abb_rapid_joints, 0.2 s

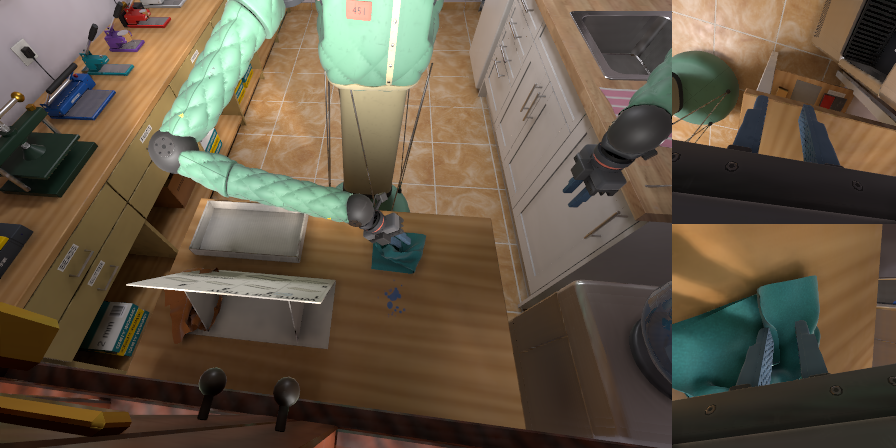R joints 61 32 -99 112 61 -36 84, 559 127 28, 0 67 -74, 0 74 67, 24. L joints 25 92 -40 129 82 -77 -49, 507 515 228, 0 0 -100, 100 3 0, 33. Torso joints 820. Base. Camera 1025 19 868, -52 -10 -85, -11 99 -5
T_ROB_R: MoveAbsJ [60.9,31.7,-99.2,111.9,61.2,-35.9,83.6], vmax, fine, tool0;
T_ROB_R: g_MoveTo 24.0;
T_ROB_L: MoveAbsJ [24.9,92.5,-40.1,128.9,81.8,-76.6,-49.5], vmax, fine, tool0;
T_ROB_L: g_MoveTo 33.0;
Set_torso [819.7];
Set_base [0.0,0.0,0.0];

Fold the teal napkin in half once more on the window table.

T_ROB_R: MoveAbsJ [60.7,31.3,-99.1,111.7,60.8,-36.1,84.0], vmax, fine, tool0;
